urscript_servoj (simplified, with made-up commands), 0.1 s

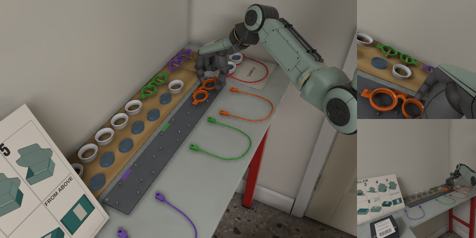R joints 37 10 92 19 -71 -23, 562 -257 782, 0 10 -99, 97 -22 -2, 21, tips 19 29 148, 20 84 150, 8 53 76, -14 51 68. Torso joints 655. Base. Camera 218 587 1428, 36 -66 -66, -88 -47 0
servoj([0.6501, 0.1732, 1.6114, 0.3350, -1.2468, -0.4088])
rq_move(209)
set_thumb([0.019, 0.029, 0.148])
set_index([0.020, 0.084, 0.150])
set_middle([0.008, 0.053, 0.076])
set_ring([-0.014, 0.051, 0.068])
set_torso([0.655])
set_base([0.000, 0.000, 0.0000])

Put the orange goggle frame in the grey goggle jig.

servoj([0.6349, 0.1536, 1.6294, 0.3071, -1.2088, -0.4118])
rq_move(242)
set_thumb([0.020, 0.038, 0.146])
set_index([0.021, 0.075, 0.149])
set_middle([0.008, 0.054, 0.076])
set_base([0.000, 0.000, 0.0001])
